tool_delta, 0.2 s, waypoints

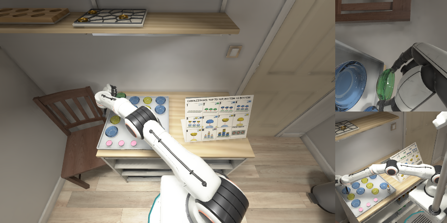R -383 754 772, 41 69 60, -82 -1 57, 57, tips 21 13 177, 22 119 178, 9 63 90, -14 59 80, -31 59 73. Base. Head 0 50. Camera 828, 0 77 64, 100 0 0

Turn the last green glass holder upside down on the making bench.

R483495496503507510485t500513499i500487499m500501499r500502499l501500500 B500500500
